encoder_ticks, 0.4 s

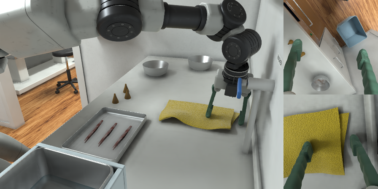R joints 135 28 -139 34 -61 51 -117, 762 -493 922, 11 19 -97, 69 -72 -6, 86. L joints 168 8 -81 112 -84 47 -159, 354 18 1186, 0 0 -100, 0 100 0, 124. Torso joints 366. Camera 270 -977 1318, 35 83 -44, 92 -40 -3
3590,2364,468,2434,1354,2630,719,86,3964,2135,1131,3324,1096,2586,242,124,366

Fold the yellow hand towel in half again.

3590,2381,496,2461,1356,2596,716,72,3964,2133,1130,3322,1096,2585,241,124,366
